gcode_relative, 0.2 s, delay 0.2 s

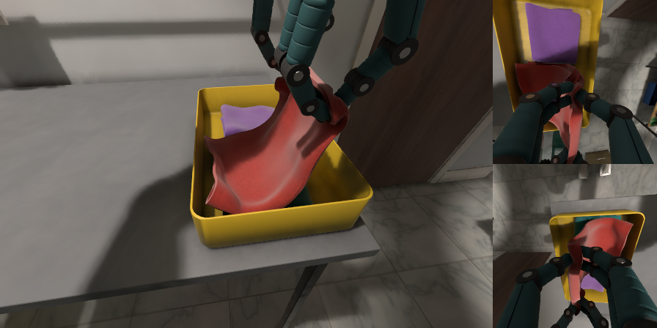R 362 -116 957, 14 -9 -99, 1 100 -9, 4, tips 0 -11 143, 12 10 145, -12 10 145. L 496 -118 956, 6 -14 -99, -1 -99 14, 2, tips 0 9 143, 12 -9 146, -12 -11 146. Base. Head -8 42. Camera 191 -12 1041, 74 -10 -67, -14 -99 0

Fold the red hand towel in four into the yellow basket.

T1 G91 G1 X0.0 Y-8.9 Z-15.3 A-0.7 B1.2 C-0.3 S0.0
T1 M100 (middle) 0.0 -1.0 -0.3
T2 G91 G1 X-0.3 Y-9.2 Z-15.5 A0.2 B1.2 C-0.1 S0.0
